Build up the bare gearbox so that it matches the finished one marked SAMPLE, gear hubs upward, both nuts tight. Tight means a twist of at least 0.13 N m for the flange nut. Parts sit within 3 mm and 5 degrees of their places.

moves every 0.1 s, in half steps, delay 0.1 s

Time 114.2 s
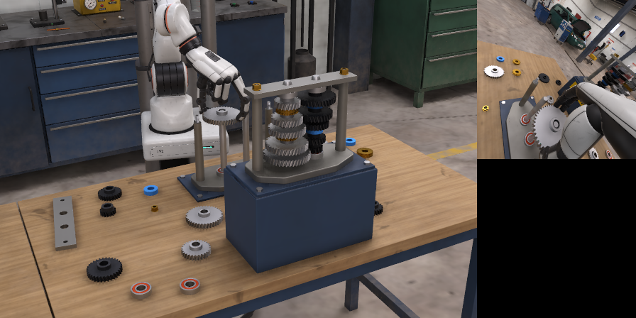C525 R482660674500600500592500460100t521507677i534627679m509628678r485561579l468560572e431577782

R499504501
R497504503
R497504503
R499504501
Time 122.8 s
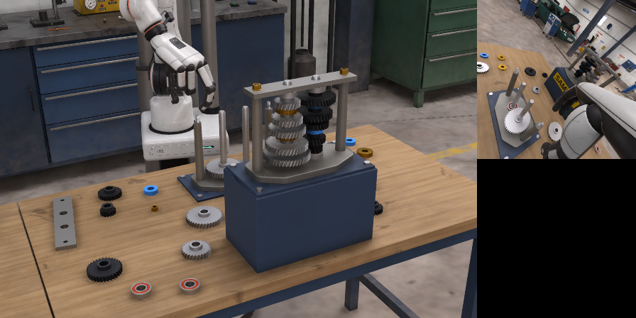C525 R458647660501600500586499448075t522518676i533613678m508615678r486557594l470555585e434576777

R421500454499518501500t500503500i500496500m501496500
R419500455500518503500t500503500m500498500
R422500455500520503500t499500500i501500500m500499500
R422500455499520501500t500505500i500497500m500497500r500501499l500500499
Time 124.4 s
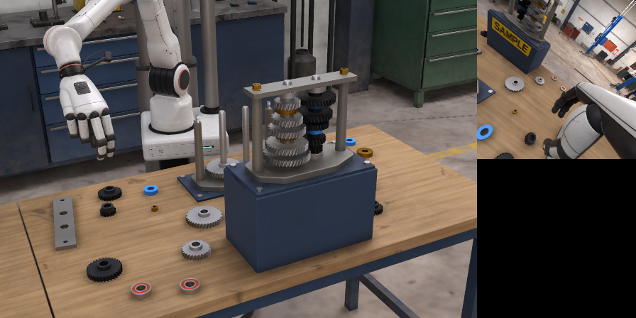C525 R402669628501600501550500413063t521524676i534608678m509608678r486557594l469556585e423579745

R503592503
R502590504
R503584503
R501576501
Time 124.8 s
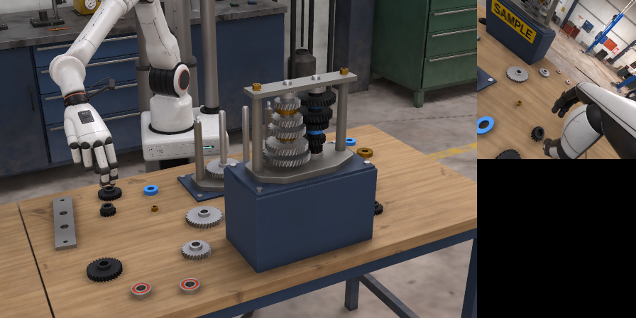C525 R401689628501600501550500413063t521524676i534608678m509608678r486557594l469556585e421581740

R501564501
R503552503
R503538503
R501526501
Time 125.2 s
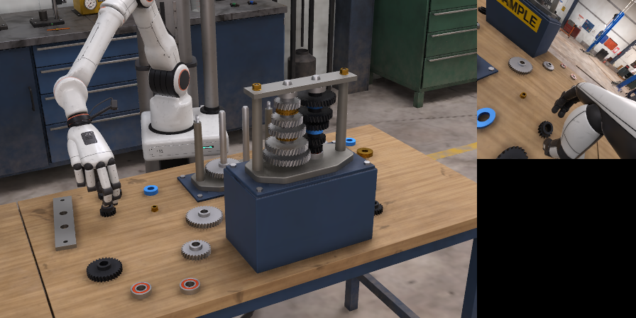C525 R402703628501600501550500413063t521524676i534608678m509608678r486557594l469556585e418584735

R501514501
hold
hold
hold
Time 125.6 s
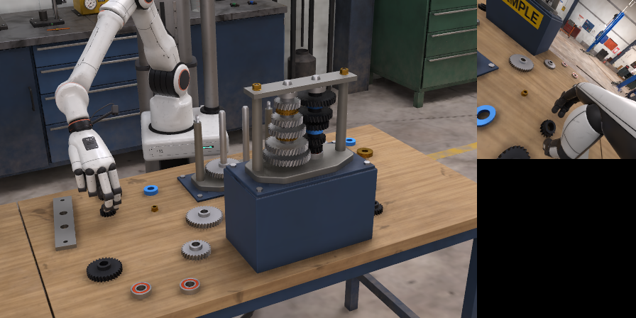C525 R402705628501600500550500413063t521524676i534608678m509608678r486557594l469556585e417585733

R500498503
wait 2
R500496503
hold
R501498501
hold
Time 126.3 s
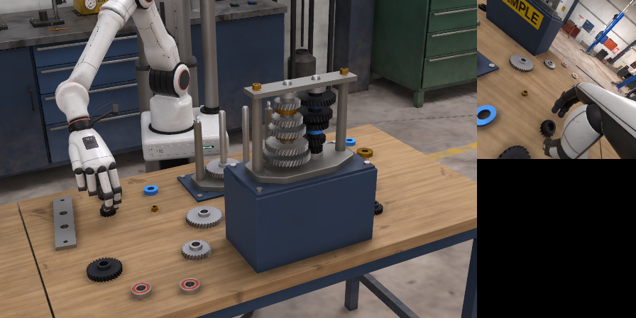C525 R402705629501600500550500413063t521524676i534608678m509608678r486557594l469556585e418584734

hold
R501508501499500501500
R503518503
R503524503
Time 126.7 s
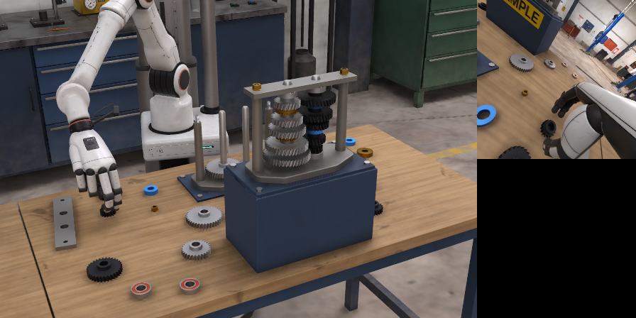C525 R402707628500600500550500413063t521524676i534608678m509608678r486557594l469556585e418585733

R500522503
R500518503
R499512501
R501506501
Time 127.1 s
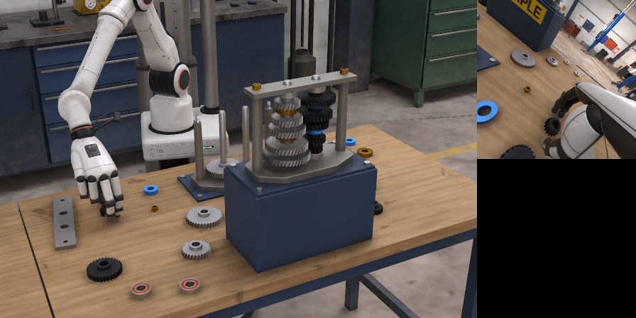C525 R402711629500600500550500413063t521524676i534608678m509608678r486557594l469556585e417586731

R501502501
R501500501
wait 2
Rt500503500i500497500m500497500
Rt500508500i500492500m500492500
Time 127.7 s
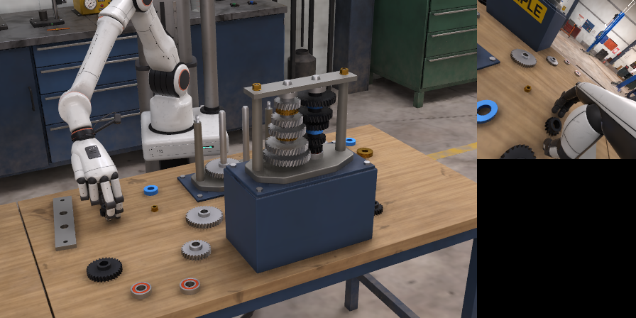C525 R402712628500600500550500413063t521524676i534608678m509608678r486557594l469556585e417586731

Rt500512500i500488500m500488500
Rt500511500i500488500m500488500
Rt500510500i500488500m500488500
Rt500509500i500495500m500495500
